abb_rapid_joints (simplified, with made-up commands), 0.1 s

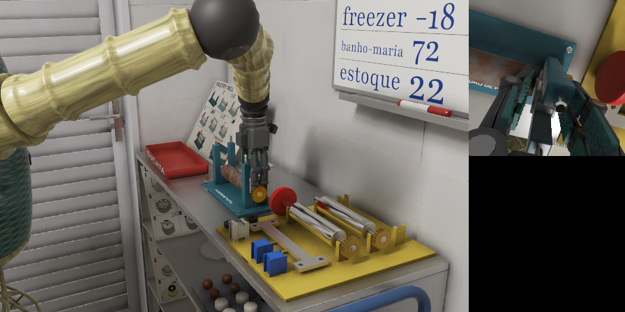R joints 119 34 51 103 110 65 61, 750 -151 102, 0 -1 -100, -10 -100 1, 44. Torso joints 695. Base. Camera 88 -1170 546, 48 82 -30, 86 -51 -2
MoveAbsJ [118.7,34.4,50.6,102.5,109.8,65.1,61.2], v10, fine, tool0;
g_MoveTo 43.9;
Set_torso [695.0];
Set_base [0.0,0.0,0.0];

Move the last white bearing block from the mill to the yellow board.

MoveAbsJ [118.7,34.4,50.6,102.5,109.9,65.2,61.1], v10, fine, tool0;
g_MoveTo 17.8;
Set_base [0.2,0.0,0.0];
